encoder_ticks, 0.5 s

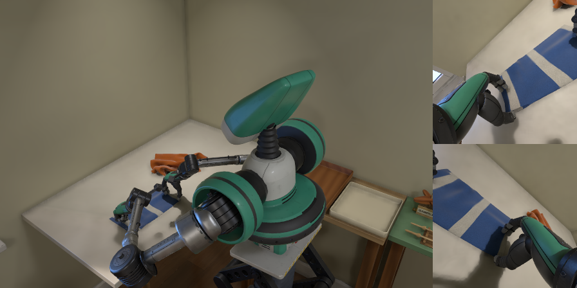R joints 46 32 -60 101 19 -76 59, 527 -78 30, 1 0 -100, 100 -1 1, 58, tips 15 11 124, 24 83 125, 6 83 125, -10 40 66, -21 39 59. L joints 49 46 -62 104 29 -65 55, 533 157 31, 1 0 -100, -100 4 -1, 58, tips 15 -11 124, 24 -84 125, 6 -83 125, -10 -40 66, -22 -39 60. Torso joints 275. Base. Camera -424 848 1072, 52 -68 -51, -79 -61 0
2573,2407,1366,3201,2261,1184,2719,58,15,11,124,24,83,125,6,83,125,-10,40,66,-21,39,59,2609,2574,1337,3234,2380,1306,2674,58,15,-11,124,24,-84,125,6,-83,125,-10,-40,66,-22,-39,60,275,0,0,2048

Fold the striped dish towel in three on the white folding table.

2566,2406,1363,3193,2252,1197,2722,57,15,10,124,24,83,125,6,82,125,-10,40,66,-20,39,60,2600,2570,1333,3224,2368,1318,2677,58,15,-11,124,23,-83,125,6,-83,125,-10,-40,66,-21,-39,60,275,0,0,2048
